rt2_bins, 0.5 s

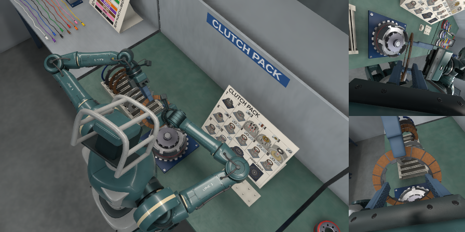R 292 178 1103, -5 71 -70, 100 6 0, 86. L 292 234 1151, 4 -71 -71, 5 -71 71, 24. Base. Camera -36 -442 2328, 27 40 -88, 82 -58 -1

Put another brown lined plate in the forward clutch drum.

0 129 123 121 117 128 128 49 128 158 141 146 129 128 199 128 128 128
